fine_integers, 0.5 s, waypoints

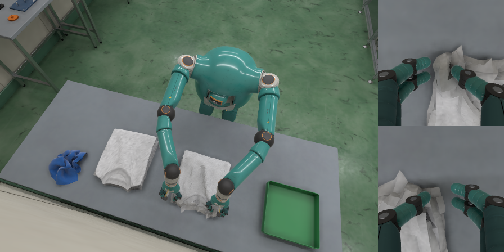R 755 -116 54, 34 0 -94, 0 -100 0, 28, tips 0 -23 145, 12 22 147, -12 22 147. L 752 131 53, 34 0 -94, 0 -100 0, 28, tips 0 23 146, 12 -22 146, -12 -22 146. Base. Camera 914 26 1218, -45 -13 -88, -29 96 1
75527,-11597,5359,-30904,7,-5457,2819,0,-2330,14539,1151,2162,14651,-1151,2236,14694,75160,13080,5317,-30918,-3,-5454,2818,0,2294,14556,1152,-2218,14645,-1151,-2248,14614,0,0,0

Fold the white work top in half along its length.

74744,-13485,10522,-30904,2,-5460,2825,0,-2280,14595,1151,2215,14714,-1151,2249,14688,72147,14212,11020,-31037,-1455,-5212,2856,0,2288,14561,1151,-2232,14640,-1151,-2262,14609,-16,24,1
